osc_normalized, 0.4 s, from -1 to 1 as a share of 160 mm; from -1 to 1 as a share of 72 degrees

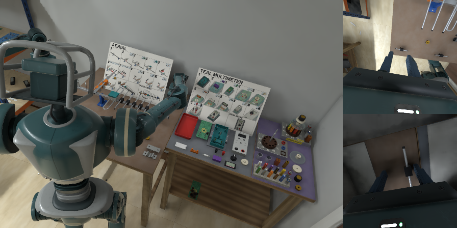R 622 -489 26, 24 -10 -97, -37 -93 0, 72. L 459 198 281, 0 0 -100, -45 -89 0, 36. Base. Camera -536 -269 1056, 70 -12 -71, -5 -99 11

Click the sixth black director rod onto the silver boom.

[-0.005, 0.003, -0.001, 0.000, 0.000, 0.000, 0.64, 0.000, 0.000, 0.000, 0.000, 0.000, 0.000, 0.35, 0.000, 0.000, 0.000]
